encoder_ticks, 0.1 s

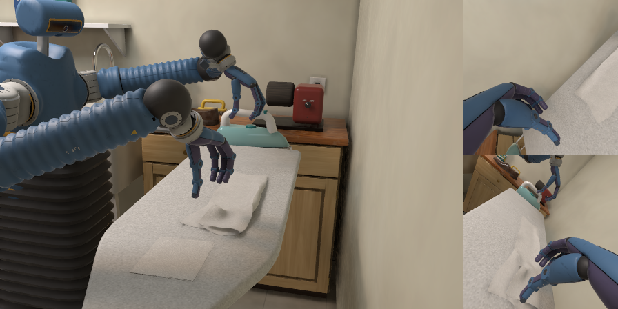R joints 83 64 -55 85 116 -80 -49, 773 -481 975, 6 14 -99, 36 92 15, 60, tips 15 4 143, 23 79 142, 6 79 142, -11 79 138. L joints 107 25 -79 100 65 -92 72, 762 -39 1043, 0 0 -100, -100 3 0, 50, tips 15 -9 144, 23 -74 142, 6 -74 142, -11 -74 137. Torso joints 233. Camera 1007 -1290 1294, -21 94 -29, 98 22 2
2993,2779,1424,3017,3363,1141,1494,60,15,4,143,23,79,142,6,79,142,-11,79,138,3271,2327,1150,3189,2784,1002,2862,50,15,-9,144,23,-74,142,6,-74,142,-11,-74,137,233

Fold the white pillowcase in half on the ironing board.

2981,2801,1423,3055,3321,1216,1580,60,16,3,143,23,79,142,6,78,142,-11,79,138,3265,2315,1140,3194,2751,1012,2879,50,15,-8,144,23,-73,142,6,-74,142,-11,-74,137,233
